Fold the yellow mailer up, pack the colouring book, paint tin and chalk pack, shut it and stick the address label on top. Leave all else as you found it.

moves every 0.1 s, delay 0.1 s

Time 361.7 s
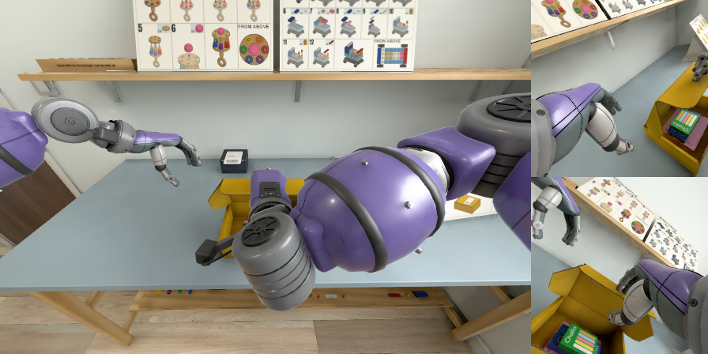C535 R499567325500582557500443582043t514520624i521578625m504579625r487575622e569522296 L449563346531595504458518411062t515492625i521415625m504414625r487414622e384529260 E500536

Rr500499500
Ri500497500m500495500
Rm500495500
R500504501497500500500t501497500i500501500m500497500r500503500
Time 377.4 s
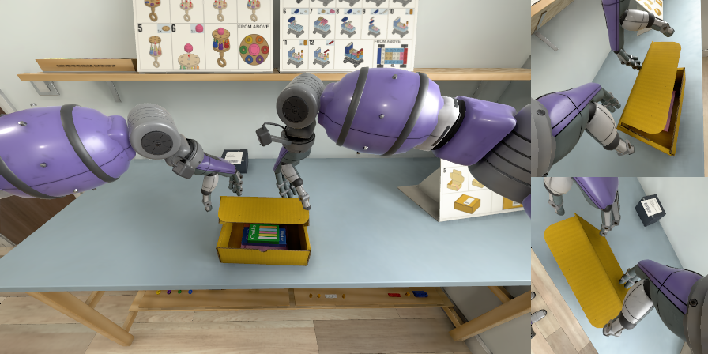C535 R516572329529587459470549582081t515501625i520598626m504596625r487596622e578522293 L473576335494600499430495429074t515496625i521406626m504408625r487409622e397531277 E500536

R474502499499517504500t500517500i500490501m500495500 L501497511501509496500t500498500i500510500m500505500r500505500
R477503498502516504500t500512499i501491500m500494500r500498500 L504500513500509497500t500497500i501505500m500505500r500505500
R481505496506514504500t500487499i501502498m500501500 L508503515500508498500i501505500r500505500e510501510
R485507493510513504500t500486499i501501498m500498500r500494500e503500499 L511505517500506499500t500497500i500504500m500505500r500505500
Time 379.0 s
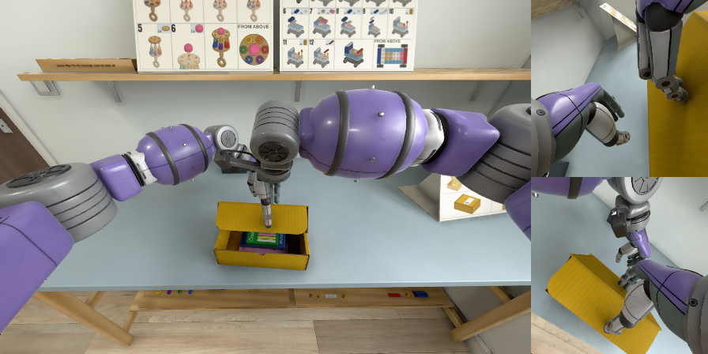C535 R501577325504597478497522597074t515502625i521592625m504591625r487591622e574524295 L499595362500600499410500457027t515474624i521433625m504432625r488432622e429543296 E500536

R500504498507500500500t500506500i500496500m500498500r500496500 L507527494t500501500i500498500e502509500
R501506497510500501500t500505500i500495500m500497500r500497500 L501515488e491503498
R501507497513500501500t500505500i500495501m500497500r500497500 L499505489e489502497
R500507497514500501500t500505500i500494501m500497500r500497500
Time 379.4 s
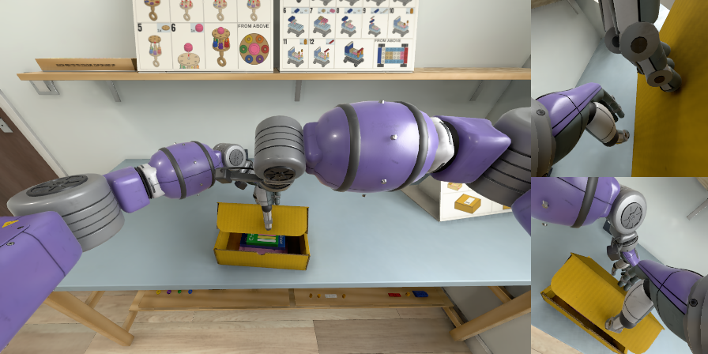C535 R501579325502600491496509600066t515507625i521589625m504588625r487585622e576524294 L501604359500600500410500457025t515473624i521433625m504433625r488432622e431547296 E500536

R500508498514500501500t500505500i500495500m500497500r500497500e502503500
R501508498513500502500t501505500e503502499 L500500500
R501508498513499502500t501506500i500496500m500497500r500497500e503507499
R500507499513499502500t501506500i500496500m500497500r500497500e501508500
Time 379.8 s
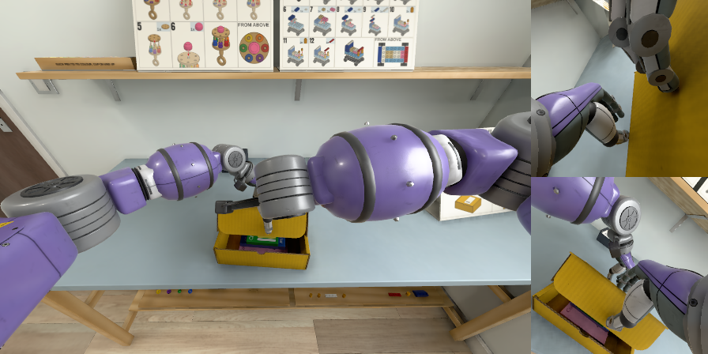C535 R501581324500599512496488599059t515510625i521584625m504585625r487582622e578526294 L501604358500600500410500457026t515474624i521433625m504433625r488432622e430548295 E500536

R500509498513499501500t500506500i500496500m500496500r500497500
R500508499512499501500t500506500i500496500r500497500
R500507499511499502500t500506500i500495500m500497500r500496500
R501508499510499501500t501506499m500497499
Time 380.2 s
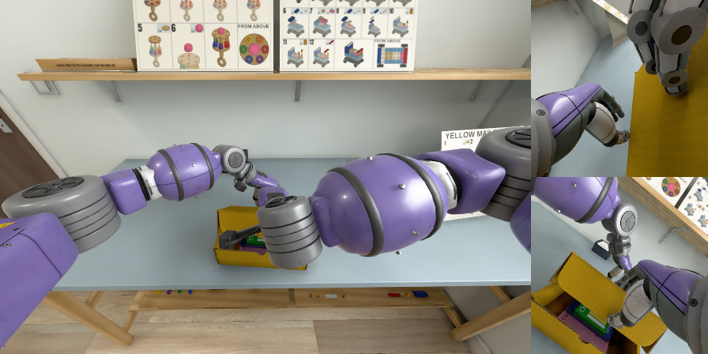C535 R501584324497595530495470595051t515515625i521580626m504581625r487578622e578529294 L501604358500600500410500457026t515474624i521433625m504433625r488432622e430548295 E500536

R501509499509499501500t501506499i500495499m500496499r500496500
R500509499507499501500i500494499
R500510498505499501500t500505499m500497500r500497500
R500510497505499500500t500506500
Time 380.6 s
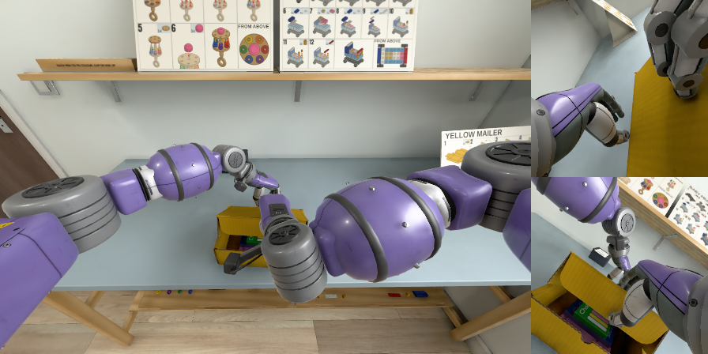C535 R501587324495591541494459591045t515517624i521578625m504577624r487574622e578534294 L501604358500600500410500457026t515474624i521433625m504433625r488432622e430548295 E500536

R500510497503500500500e496507501
R500511497e497506501
R500511497e497505501
R500512497499499500500t501505499r500498499
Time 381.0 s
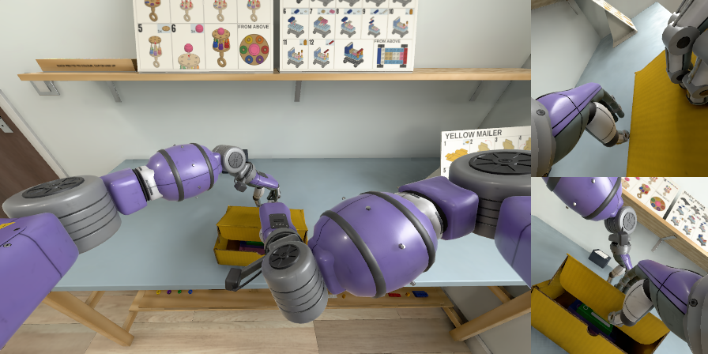C535 R501590322494589545494455589043t515518625i521576625m504577624r487573622e577537294 L501604358500600500410500457026t515474624i521433625m504433625r488432622e430548295 E500536

R500510498t500503499i500499500
Rt500502499r500499500
Rt500501500i500500501m500500501r500501500
Rt500504500m500499501
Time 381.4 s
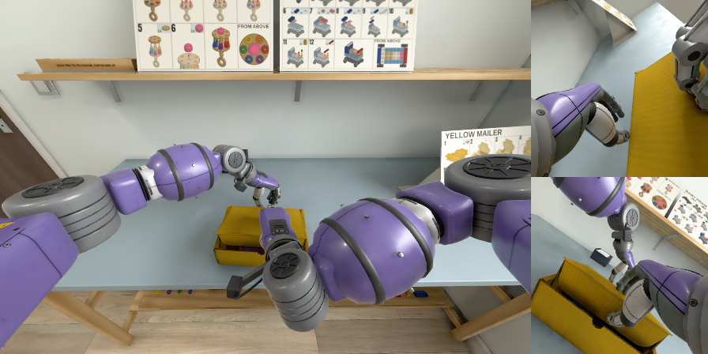C535 R501593321493589545493455589046t515516624i521576625m504577624r487573622e576539294 L501604358500600500410500457026t515474624i521433625m504433625r488432622e430548295 E500536

Rt500508499i500498500
Rt499510499r500499500
Rt499508499
Rt499507499 L500501501
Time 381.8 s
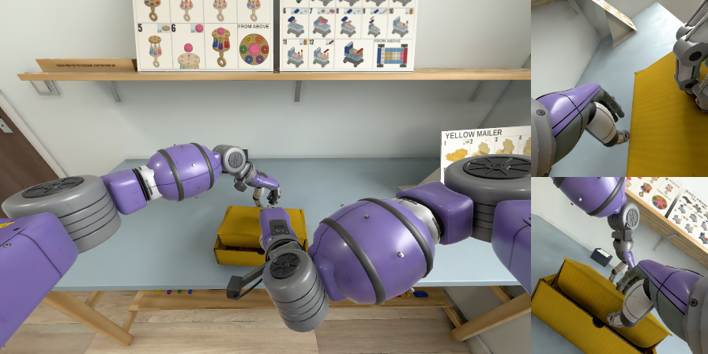C535 R501593321493589545493455589046t515516624i521576625m504577625r487573621e576539294 L501604358500600500410500457026t515474624i521433625m504433625r488432622e430548295 E500536

Rt499505499i500499500
L500500501
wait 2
R500500501493501498500t500504500m500499500
R499498499487502497500t500501500i500499500
